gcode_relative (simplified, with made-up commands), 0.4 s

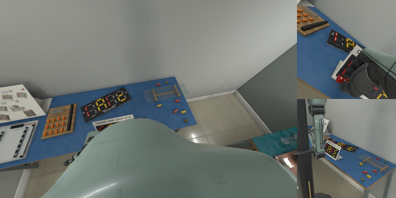R 299 302 98, 4 0 -100, 100 -6 4, 1, tips 19 41 149, 22 70 151, 8 52 81, -13 49 72. Base. Camera 95 -18 863, 50 -14 -86, -26 -96 0

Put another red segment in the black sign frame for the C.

G91 G1 X22.1 Y80.9 Z4.6 A0.3 B-0.3 C3.6 S0.0
